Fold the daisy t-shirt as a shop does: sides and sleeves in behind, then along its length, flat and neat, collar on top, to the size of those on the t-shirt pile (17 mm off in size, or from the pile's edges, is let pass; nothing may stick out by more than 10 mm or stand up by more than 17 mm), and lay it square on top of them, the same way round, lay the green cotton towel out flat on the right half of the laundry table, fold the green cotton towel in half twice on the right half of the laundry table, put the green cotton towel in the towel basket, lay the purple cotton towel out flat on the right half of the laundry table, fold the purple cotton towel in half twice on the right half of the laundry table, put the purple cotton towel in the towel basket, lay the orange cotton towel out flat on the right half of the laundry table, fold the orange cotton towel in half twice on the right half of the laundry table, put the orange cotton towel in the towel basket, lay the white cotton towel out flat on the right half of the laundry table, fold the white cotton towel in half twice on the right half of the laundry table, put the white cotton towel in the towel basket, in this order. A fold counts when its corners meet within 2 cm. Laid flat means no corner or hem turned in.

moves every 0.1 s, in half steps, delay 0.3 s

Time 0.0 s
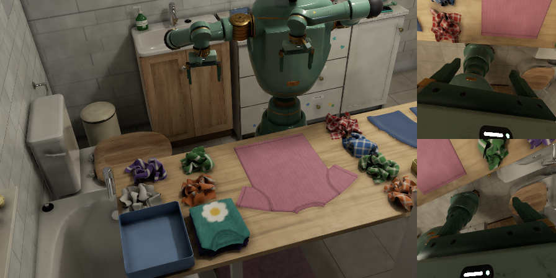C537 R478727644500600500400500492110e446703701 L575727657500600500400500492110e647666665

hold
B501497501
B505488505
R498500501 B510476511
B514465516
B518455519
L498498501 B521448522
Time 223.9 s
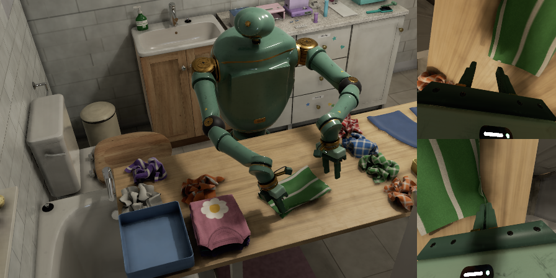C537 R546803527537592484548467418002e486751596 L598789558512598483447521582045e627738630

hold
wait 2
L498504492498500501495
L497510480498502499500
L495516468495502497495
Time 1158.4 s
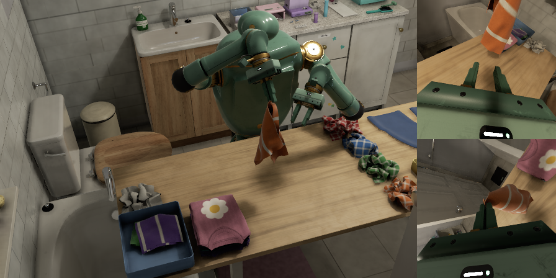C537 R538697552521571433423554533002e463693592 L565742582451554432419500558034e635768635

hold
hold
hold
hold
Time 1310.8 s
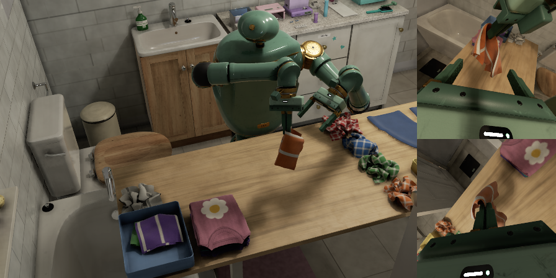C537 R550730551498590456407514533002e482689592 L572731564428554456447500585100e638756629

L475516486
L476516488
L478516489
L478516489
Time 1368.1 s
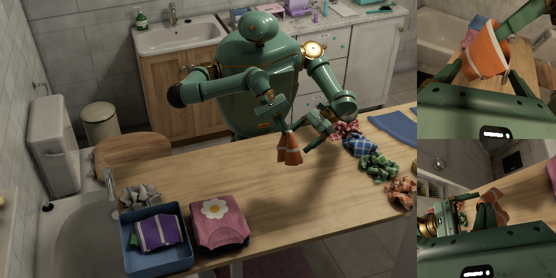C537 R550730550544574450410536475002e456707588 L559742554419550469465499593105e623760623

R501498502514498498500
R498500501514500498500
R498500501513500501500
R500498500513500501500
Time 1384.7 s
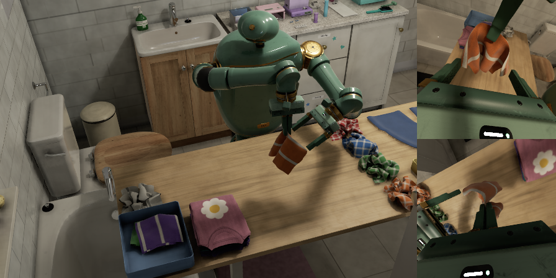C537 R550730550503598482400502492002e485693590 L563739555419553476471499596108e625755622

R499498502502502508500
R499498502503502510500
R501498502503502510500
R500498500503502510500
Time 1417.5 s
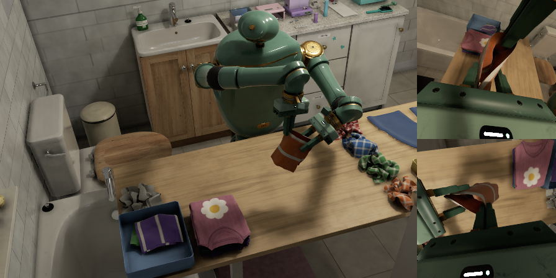C537 R550730550490598486407486467002e494693592 L560742547417550476471499596036e619754620

R498500501498502494500 L499498511
R500498500498500492500 L499498511
R501498502498500492500 L501496510
R499498502498502494500 L501496510
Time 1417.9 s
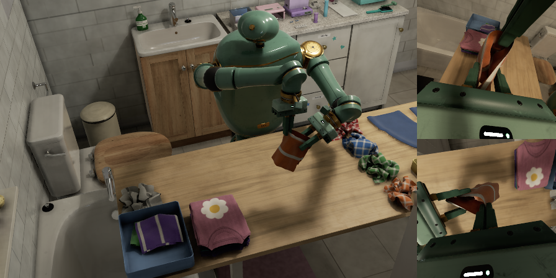C537 R550730550494599484406489468002e491693591 L560742549417550476471499596032e620755620

R501498502499502496500 L500498508
R501498502499500496500 L497500505
hold
L499498502
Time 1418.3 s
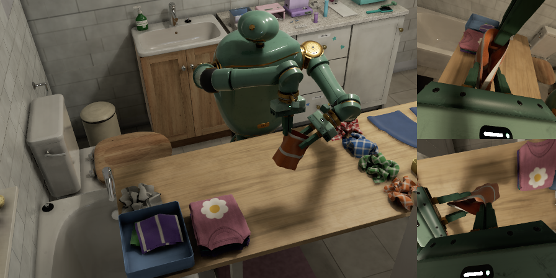C537 R550730550499599483405493469002e488694590 L560742551417550476471499596032e621756621

hold
hold
hold
hold
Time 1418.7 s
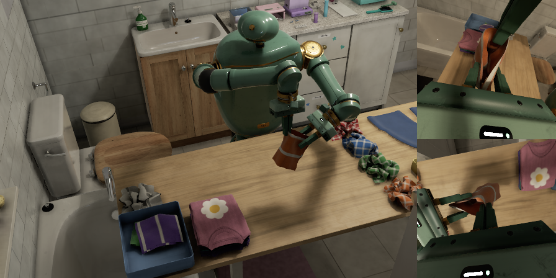C537 R550730550500598483405495469002e487694590 L560742551417550476471499596032e621756621

hold
L499498502500500500496
R501500502498500499500
R500500500497498497500 L497500505500500500496
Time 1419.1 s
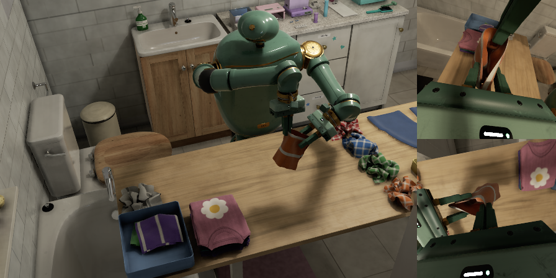C537 R550730550500598483405495469002e487694590 L560742551417550476471499596032e621756621

R498498501495498495500
R499498502495498495500 L497500505500500500497
R499498502495498497500 L498500507
R501498502497498497500
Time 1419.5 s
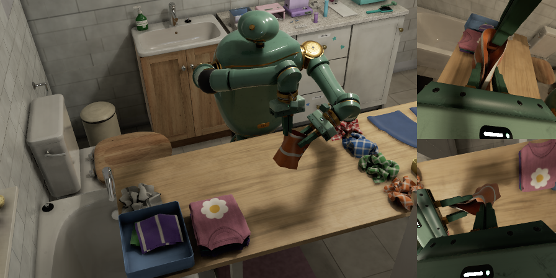C537 R550730550501598481405495469002e486694590 L560742552417550476471499596024e621757621

R501498502497498497500 L499498504
R501498502495496495500 L499498504
R501498502495496495500 L500498506
L499498504500500500504
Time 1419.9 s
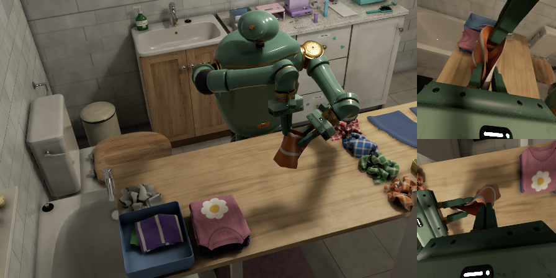C537 R550730550504597478405497467002e483695589 L559742553417550476471499596021e622757622

R499500502498500499500 L499498502
L499498502500500500497
hold
hold
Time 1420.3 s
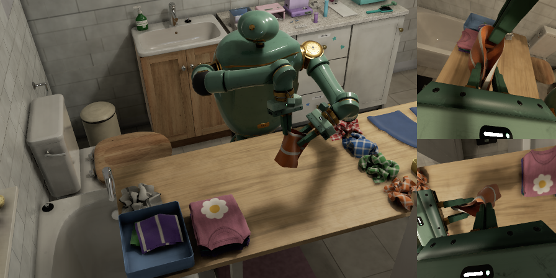C537 R550730550507597475406498466002e481696589 L559742553417550476471499596025e622757622

R500498500
hold
hold
hold
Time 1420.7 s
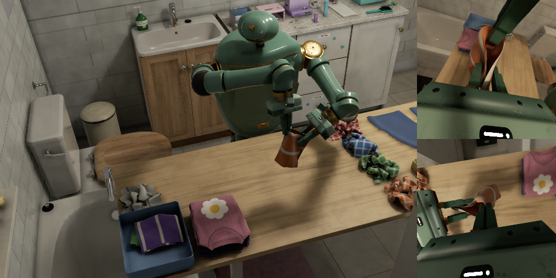C537 R550730550508596474406498466002e480696589 L559742553417550476471499596022e622757622

hold
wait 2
L500500500498500501506
R499498502 L502502499
R499498502502500499500 L502504499
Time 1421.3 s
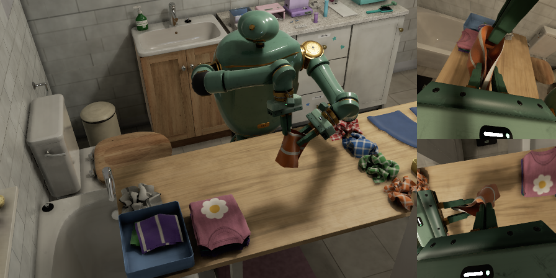C537 R550730550508596474406498466002e481696589 L559742553417550476471499596022e622757622

R499498502502500501500 L500506500
R500498500502500501500 L500506500
R501500502 L502506501
R501500502502500501500 L502508501
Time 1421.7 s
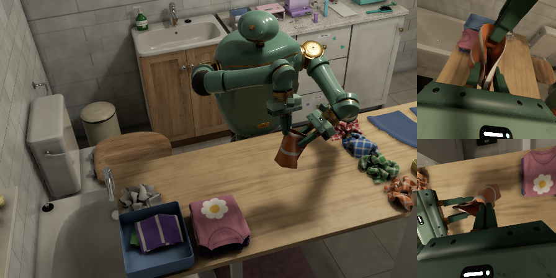C537 R550730550508597475406499466002e480696589 L559742553417550475471499596028e622758622

L502508499
R500498500502500501500 L502506499
L502504499
R499498502502500499500 L502506499
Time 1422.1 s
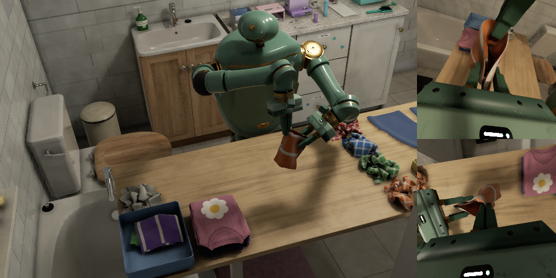C537 R550730550507597477406498466002e481695589 L560744553417550475471499596028e622759623

R501500502502500499500 L502506499
L500504500
L502502501
hold
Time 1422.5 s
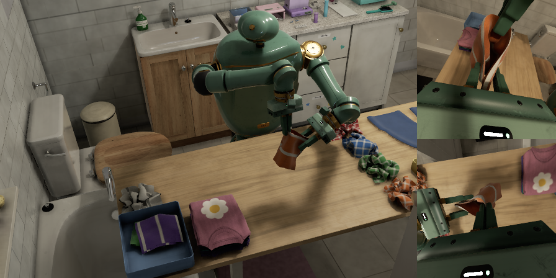C537 R550730550506597478406498466002e482695589 L560746552417550475471499596028e622760623

hold
hold
hold
hold
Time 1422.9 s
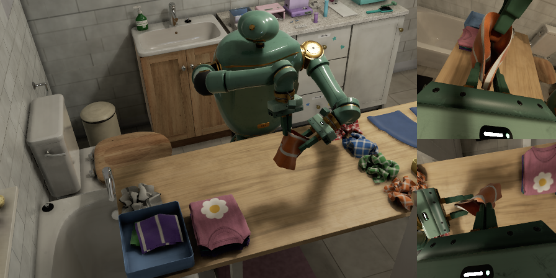C537 R550730550506597479406499466002e482695589 L560746552417550475471499596028e622760623

hold
L497500505499500498516
L496500507
L496500509
L496500509
R501498502 L496498509
L496498507
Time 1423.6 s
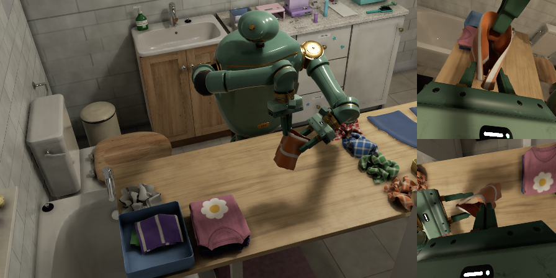C537 R550730550506597479406499466002e482695589 L560746553417550475471500596044e622761623

hold
L499500502
hold
hold
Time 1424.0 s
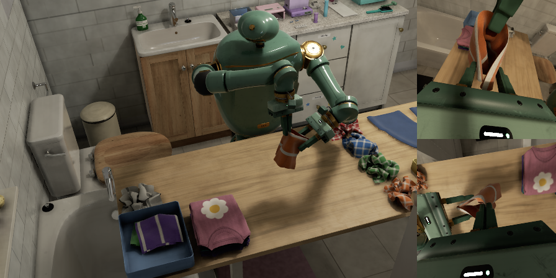C537 R550730550506597479406499466002e482695589 L559746555417550475471500596044e623761624

L499498502
hold
hold
hold
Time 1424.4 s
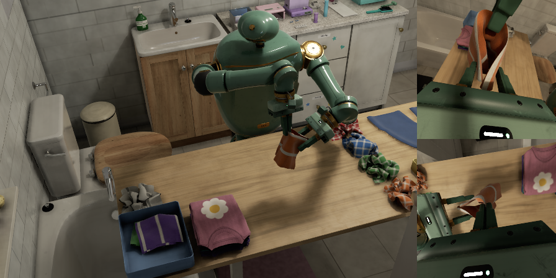C537 R550730550506597479406499466002e482695589 L559747555417550475471500596044e623761624

hold
L499500502500500500511
L497500505
L496498507
L496498507
hold
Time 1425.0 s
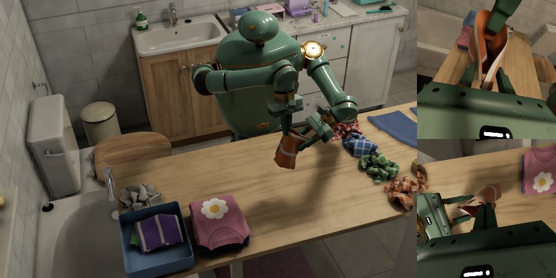C537 R550730550506597479406499466002e482695589 L559747555417550475471500596055e623762624

hold
hold
hold
hold
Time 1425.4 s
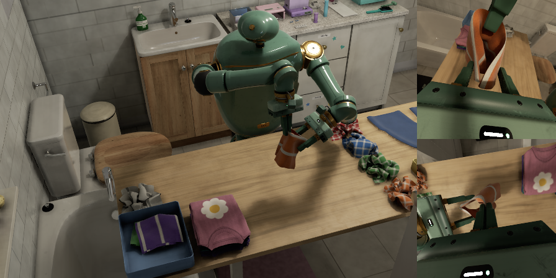C537 R550730550506597479406499466002e482695589 L558747556417550475471500596055e623762624

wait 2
L499498504500500500496
L500496506
L498496507500500500496
L498496509
L498496509500500500496
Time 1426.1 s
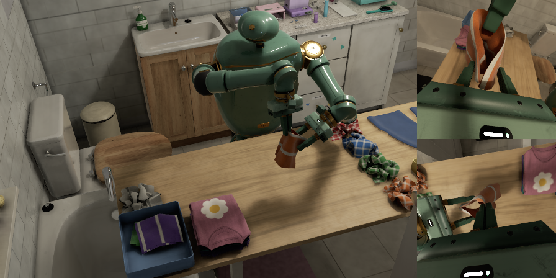C537 R550730550506597479406499466002e482695589 L558746556417550475471500596051e623762625

L500496506
L501498504500500500496
hold
L501498502500500500496
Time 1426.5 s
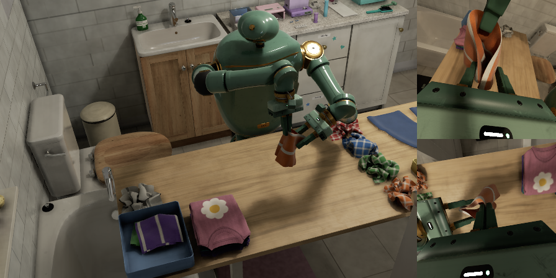C537 R550730550506597479406499466002e482695589 L558746558417550475471500596043e624762625

hold
L499498502500500500497
hold
hold
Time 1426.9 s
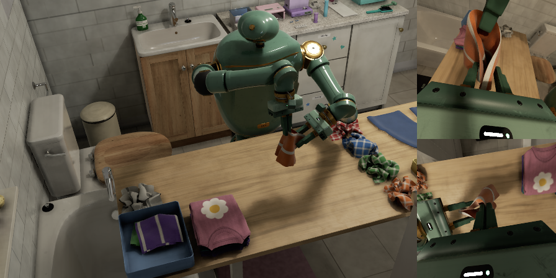C537 R550730550506597479406499466002e482695589 L558746558417550475471499596035e624762625

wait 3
R498498501502500499500 L504498501501500498497
R498498501504498499500 L509496502503500495496
R500498500503498497500 L511494501502500491490
R500498500503500497500 L511494501503500489500
R499496502503500495500 L509494502503500489510
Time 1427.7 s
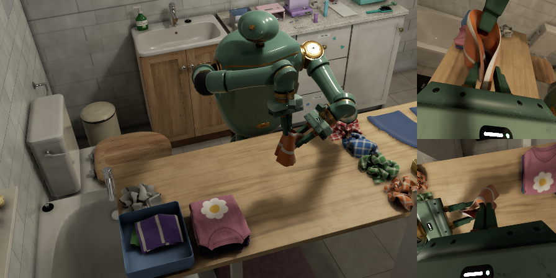C537 R550730550506598479406499466002e482695589 L559746558417551476471499596030e624762625

R499496502503498495500 L509494502503500489500
R499498502505498496500 L509492504503500489500
R501500502505500496500 L509490504505500488500
R500500500503500497500 L511488501504500486500
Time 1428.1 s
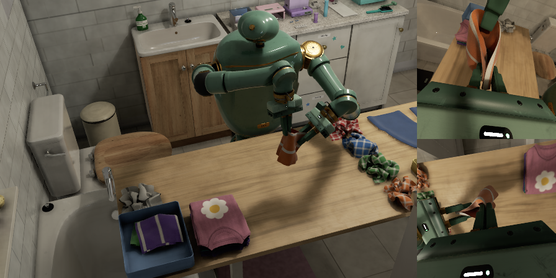C537 R550730550509598482406502465002e482696589 L561745558421557477471499596030e626758624

R498500501503498497500 L511488501503500487500
R498500501503498497500 L511490501503500489500
R499500502503500495500 L511490501503500489500
R501498502 L508488500503500489500
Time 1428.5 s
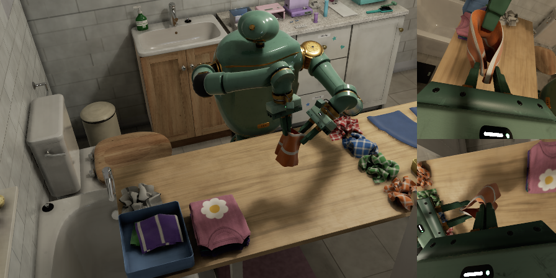C537 R550730550512598485407506464002e481697588 L563743558427565478471499596030e628751622

R501498502503500497500 L506490500503500489500
L504492501504500493500
R500500500501498498500 L504494499503500495500
hold
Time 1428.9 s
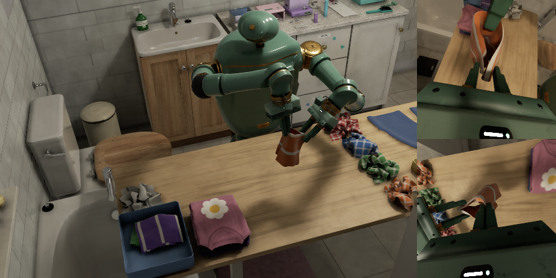C537 R550730550514598487407509464002e480698588 L565741558433571480471500596030e628745621

L501498502499502498500
hold
hold
R499498502
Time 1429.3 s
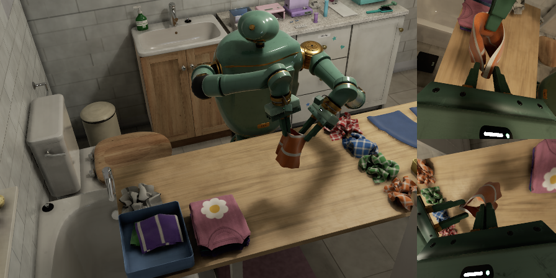C537 R550730550516598488408511463002e480698588 L566740557436574481471499596030e628742620

hold
hold
hold
hold
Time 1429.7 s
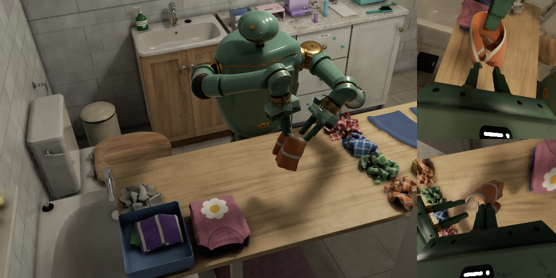C537 R550730550516598488408511463002e480698588 L566740558436575482472499596030e628742620

hold
hold
hold
R501498502499500502500 L498498501499500502540e496510499
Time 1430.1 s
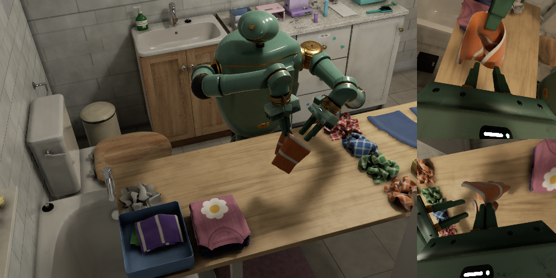C537 R550730550516598488408511463002e480698588 L566740558436575482472499596030e628742620

R501498502499502504500 L498498501499500504540
R501498502500502506500 L498500501499500504540
R501498502498500509500 L500498500498500507540
R501500502499500511500 L500498500498500507535
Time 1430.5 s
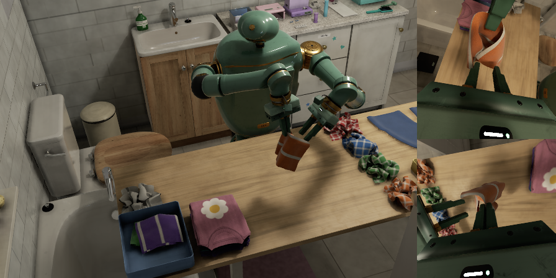C537 R550730550515598488408510463002e480698588 L566740558435574481472499596035e628743620

R501500502499502511500 L499500498498498507500
R501498502498502509500 L498500499498498507500
R498498501498502509500 L498500501498500507500
R499498502498500509500 L496498501496500507500
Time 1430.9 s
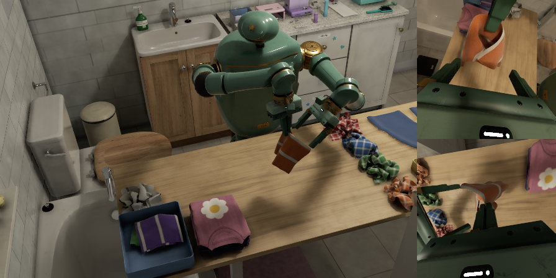C537 R550730550509599488407504464002e483697588 L566740557432571481472499596110e628745620

R501498502500500508500 L496498499496500509500
R500498500500502506500 L494500500498500509500
R500500500500502506500 L494502500498500509500
R499500502498500507500 L492502500496500509500
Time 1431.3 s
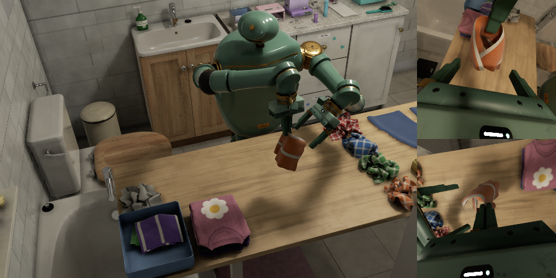C537 R550730550502599487406498465002e487695590 L566740557429567479471500596110e628748621

R499498502498500507500 L492502500496500509500
R501498502500500506500 L490500501496500509500
R501498502500500506500 L487502499496500509500
R501498502499502504500 L487504497496500509500
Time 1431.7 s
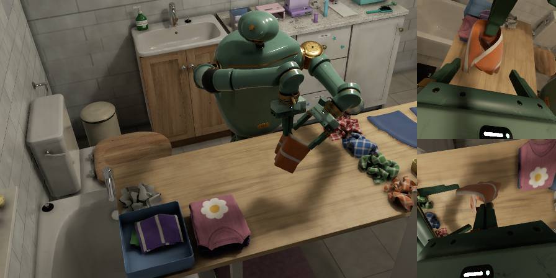C537 R550730550497599486406493466002e490694590 L564740557424562478471499596110e627751622

R499498502499502504500 L489502497498500509500
R499498502500500506500 L487502497498500509500
R500498500500500506500 L489500497498500507500
L491502498497500505500
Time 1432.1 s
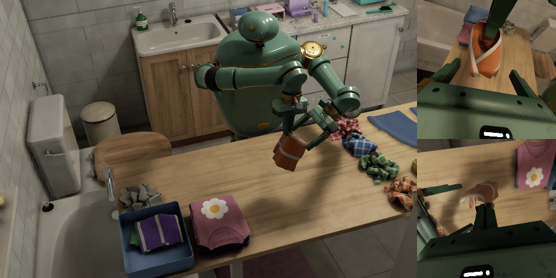C537 R550730550493599486407489466002e492693591 L562741556420556476471500596110e626755622

R499500502499500502500 L494502500499500504500
R499500502 L496500501499500502500
hold
hold
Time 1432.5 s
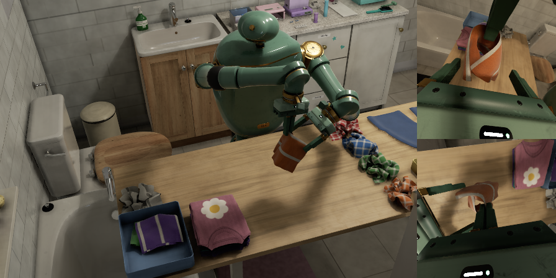C537 R550729550489598486407485467002e495693592 L560742555418551476471499596110e624758623

hold
hold
hold
hold
